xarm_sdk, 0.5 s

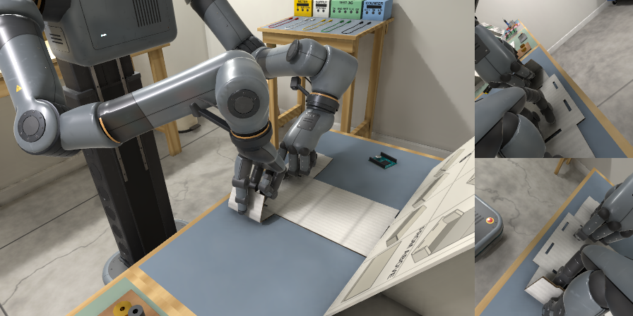R 552 -111 26, 0 -43 -90, -1 90 -43, 0, tips 16 35 123, 24 49 124, 6 49 123, -14 43 56. L 550 52 3, 0 1 -100, -1 100 1, 27, tips 18 -17 107, 27 -76 109, 6 -44 75, -13 -40 67. Base. Camera 884 -459 418, -60 61 -52, 74 66 -8
right.set_servo_cartesian([552.0, -111.0, 25.6, -154.3, -0.4, -179.5])
right.set_gripper_position(0)
right.move_thumb(16.2, 35.2, 123.2)
right.move_index(23.6, 48.6, 123.7)
right.move_middle(5.6, 49.3, 123.4)
right.move_ring(-13.6, 42.7, 56.1)
left.set_servo_cartesian([550.1, 52.3, 2.6, 179.6, 0.2, -179.7])
left.set_gripper_position(237)
left.move_thumb(17.7, -16.8, 107.2)
left.move_index(26.7, -76.2, 108.9)
left.move_middle(5.6, -43.9, 75.1)
left.move_ring(-13.1, -40.3, 66.6)
base.move(0.0, 0.0, 0.0)

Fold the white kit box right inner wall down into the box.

right.set_servo_cartesian([553.2, -115.1, 31.2, -169.6, -0.3, -179.0])
right.move_thumb(20.3, 61.8, 112.0)
right.move_index(22.7, 36.0, 117.9)
right.move_middle(5.6, 40.2, 118.1)
right.move_ring(-13.5, 42.7, 56.0)
left.set_servo_cartesian([549.9, 52.6, -3.5, 178.9, 0.1, -179.7])
left.set_gripper_position(253)
left.move_thumb(17.4, -16.4, 107.0)
left.move_index(26.7, -79.2, 111.9)
left.move_middle(5.6, -43.4, 75.0)
left.move_ring(-13.1, -39.9, 66.6)
